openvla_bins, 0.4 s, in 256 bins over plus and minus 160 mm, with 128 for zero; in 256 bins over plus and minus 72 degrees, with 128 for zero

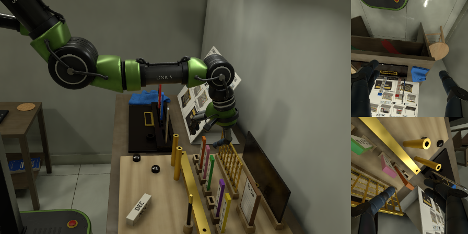R 93 59 907, -30 59 75, -79 -60 15, 60, tips 0 -39 145, 12 37 147, -12 38 147. L -383 -180 1238, 41 77 49, -14 -48 86, 126, tips 0 72 146, 12 -71 147, -12 -71 147. Base. Camera 1423, 7 -87 -48

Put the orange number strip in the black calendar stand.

127 129 128 128 128 128 121 128 128 128 128 128 128 128 128 128 128 128 128 128 128 128 254 128 128 128 128 128 128 128 128 128 128 128 128
